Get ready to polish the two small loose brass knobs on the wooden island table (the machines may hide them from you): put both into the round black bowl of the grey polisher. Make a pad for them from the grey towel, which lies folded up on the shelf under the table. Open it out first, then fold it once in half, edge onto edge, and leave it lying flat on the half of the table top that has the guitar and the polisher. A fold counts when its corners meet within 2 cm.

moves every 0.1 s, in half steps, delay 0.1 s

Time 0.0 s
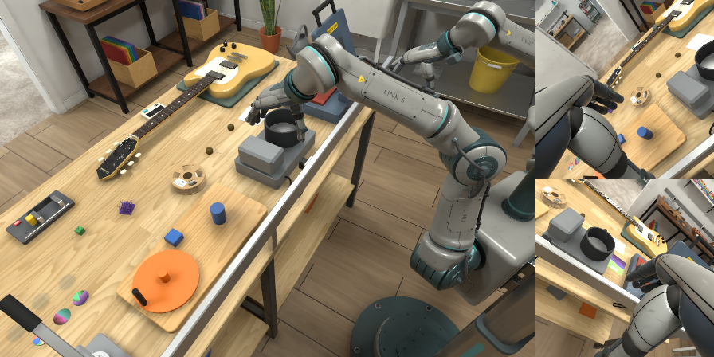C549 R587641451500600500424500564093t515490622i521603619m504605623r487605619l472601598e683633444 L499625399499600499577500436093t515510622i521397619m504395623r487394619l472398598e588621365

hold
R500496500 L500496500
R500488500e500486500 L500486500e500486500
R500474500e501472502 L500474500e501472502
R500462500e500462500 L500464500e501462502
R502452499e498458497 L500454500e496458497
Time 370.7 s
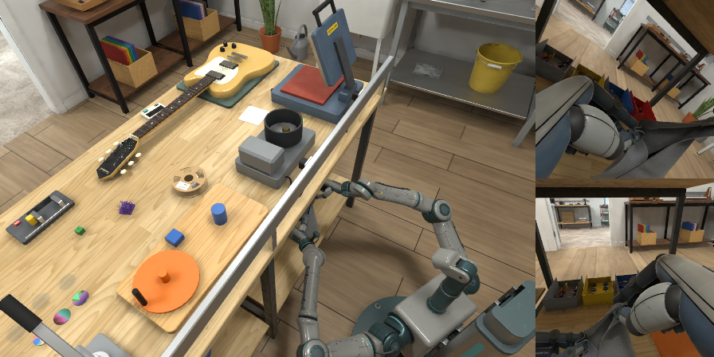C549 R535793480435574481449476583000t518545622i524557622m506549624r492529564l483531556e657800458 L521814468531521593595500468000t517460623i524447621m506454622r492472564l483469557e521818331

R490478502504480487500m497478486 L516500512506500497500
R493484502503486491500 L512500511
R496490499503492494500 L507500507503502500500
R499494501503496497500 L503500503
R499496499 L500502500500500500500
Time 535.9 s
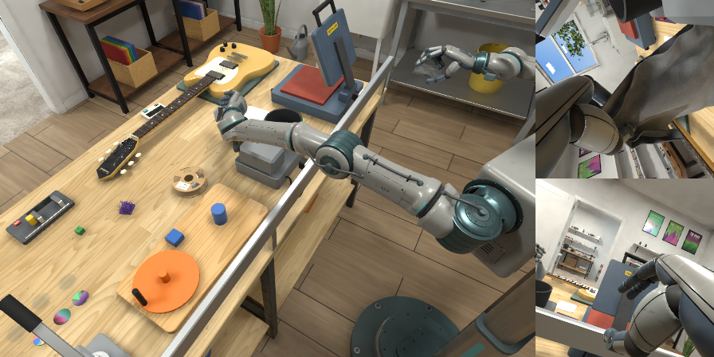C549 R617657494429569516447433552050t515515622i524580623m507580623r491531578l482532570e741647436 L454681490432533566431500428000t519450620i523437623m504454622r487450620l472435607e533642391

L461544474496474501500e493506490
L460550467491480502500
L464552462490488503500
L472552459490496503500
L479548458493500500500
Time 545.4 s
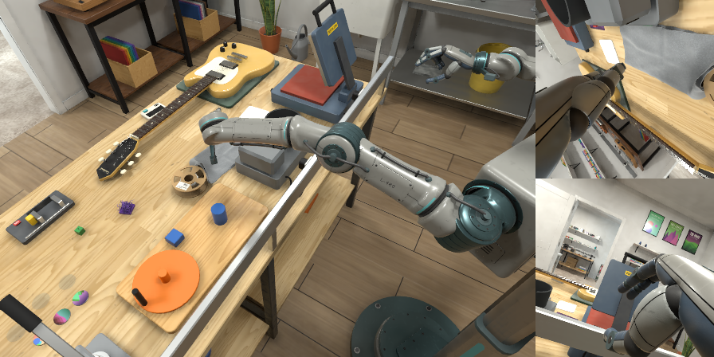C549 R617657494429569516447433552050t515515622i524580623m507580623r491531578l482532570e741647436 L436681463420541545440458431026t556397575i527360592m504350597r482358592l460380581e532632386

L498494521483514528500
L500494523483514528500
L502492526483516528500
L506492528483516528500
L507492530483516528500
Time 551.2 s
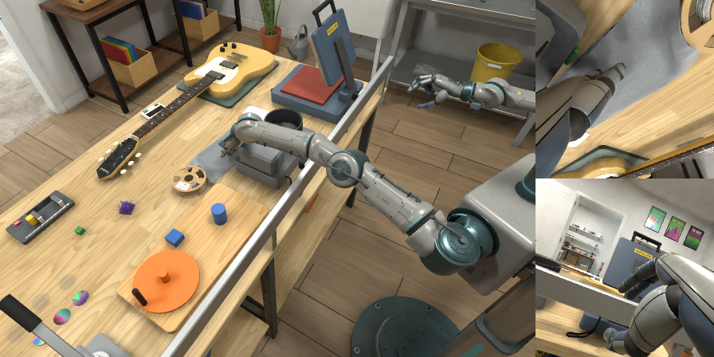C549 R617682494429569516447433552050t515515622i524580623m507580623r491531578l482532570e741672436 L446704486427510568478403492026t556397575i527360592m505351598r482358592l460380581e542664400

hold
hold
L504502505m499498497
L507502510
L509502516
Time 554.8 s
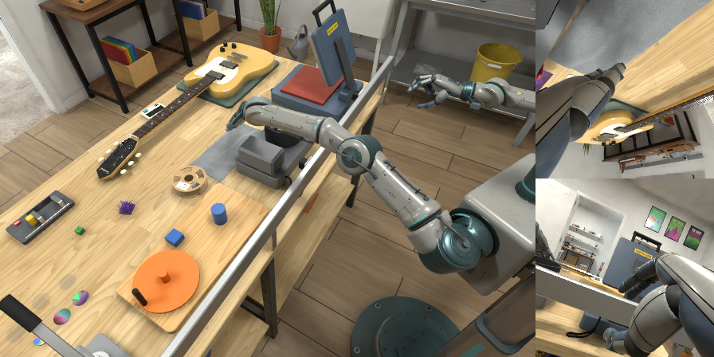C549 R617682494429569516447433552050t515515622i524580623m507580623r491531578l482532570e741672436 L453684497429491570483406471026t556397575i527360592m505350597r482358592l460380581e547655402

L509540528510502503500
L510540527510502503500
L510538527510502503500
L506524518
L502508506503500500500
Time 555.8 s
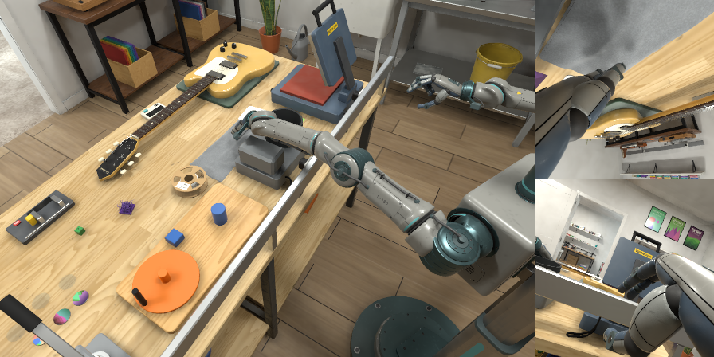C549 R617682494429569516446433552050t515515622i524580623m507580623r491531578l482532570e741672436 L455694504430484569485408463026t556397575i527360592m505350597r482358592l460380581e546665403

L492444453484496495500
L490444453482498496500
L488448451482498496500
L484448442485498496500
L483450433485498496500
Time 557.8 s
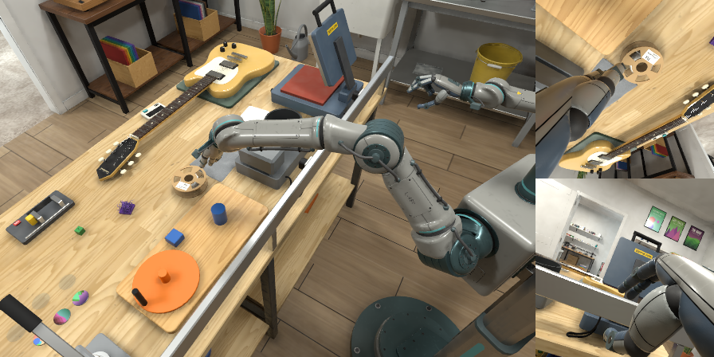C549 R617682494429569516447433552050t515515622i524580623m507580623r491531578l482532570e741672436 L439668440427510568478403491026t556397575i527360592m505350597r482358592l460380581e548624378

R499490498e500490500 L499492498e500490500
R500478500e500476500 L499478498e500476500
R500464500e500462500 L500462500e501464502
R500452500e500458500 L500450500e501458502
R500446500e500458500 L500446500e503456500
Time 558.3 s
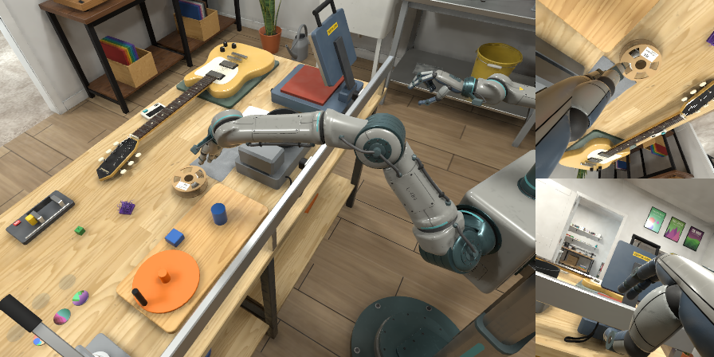C549 R617677494429569516447433552050t515515622i524580623m507580623r491531578l482532570e741667436 L438663439427510568479403492026t556397575i527360592m505350597r482358592l460380581e548620378

R500454500e500458500 L500454500e502458499
R500458500e502458499 L501460502e500458500
R500460500e502458499 L501460502e500458500
R500460500e502458499 L500460500e500458500
R500460500e500460500 L500460500e500460500
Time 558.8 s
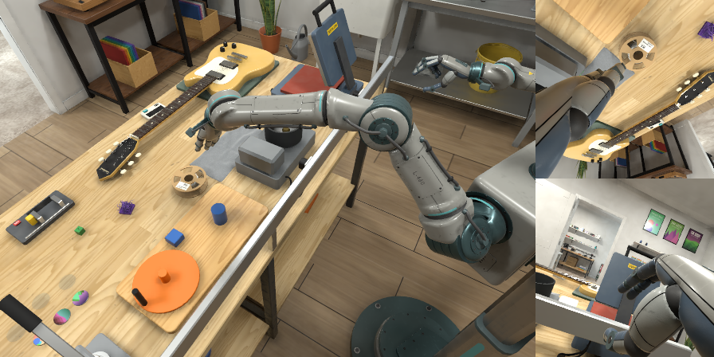C549 R617664494429569516447433552050t515515622i524580623m507580623r491531578l482532570e741656436 L438650440427510568478403492026t556397575i527360592m505350597r482358592l460380581e549608378

R500464500e502458499 L500466500e500460500
R500478500e502466499 L500478500e499466498
hold
hold
hold
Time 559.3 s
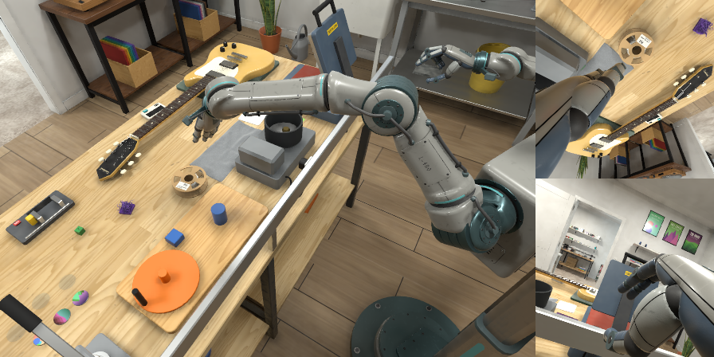C549 R617657494429569516447433552050t515515622i524580623m507580623r491531578l482532570e741647436 L439643439427510568479403492026t556397575i527360592m505350597r482358592l460380581e548599378

hold
hold
hold
R500500500 L500500500
hold
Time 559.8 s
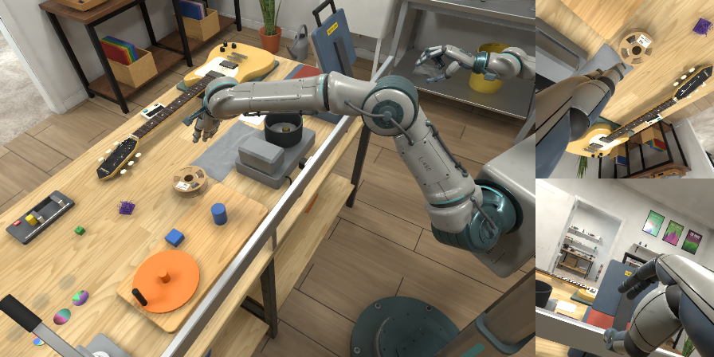C549 R617657494429569516447433552050t515515622i524580623m507580623r491531578l482532570e741647436 L439643439427510568478403491026t556397575i527360592m505350597r482358592l460380581e548599378

hold
hold
hold
hold
hold
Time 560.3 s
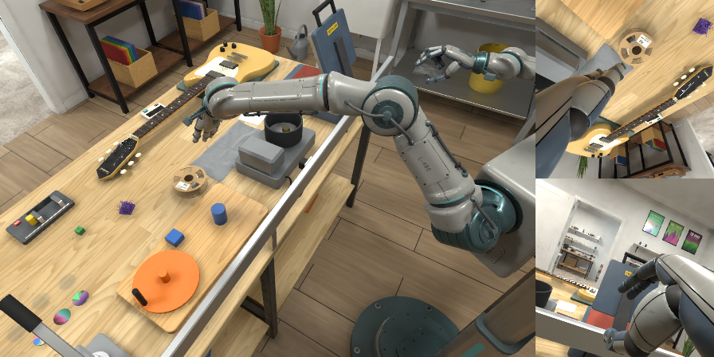C549 R617657494429569516447433552050t515515622i524580623m507580623r491531578l482532570e741647436 L438643440427510568478403492026t556397575i527360592m505350597r482358592l460380581e548599378

done
